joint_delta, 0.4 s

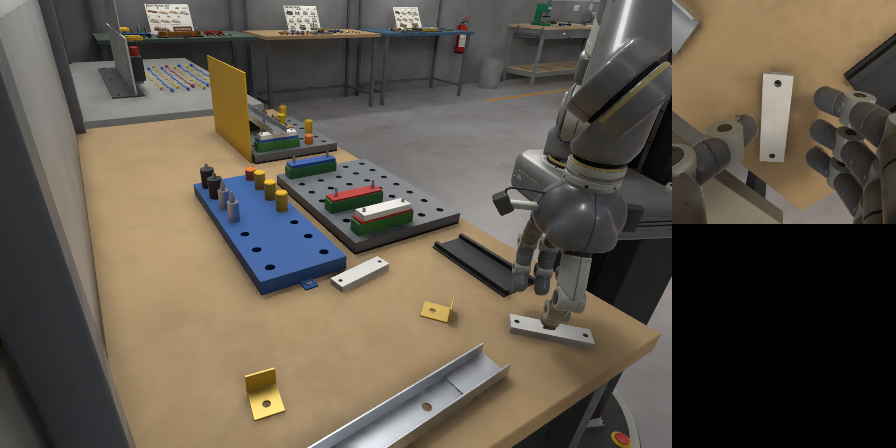R joints -49 14 5 122 -17 54 152, 319 339 919, -1 -3 -100, -36 -93 3, 44, tips 0 -35 176, 30 33 178, 0 33 178, -30 33 178. Torso joints 699. Base. Camera 677 758 1282, -12 -87 -48, -99 12 3

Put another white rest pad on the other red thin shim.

R484510503492501500538501t500500500i500500500m500500500r500500500 B500500500
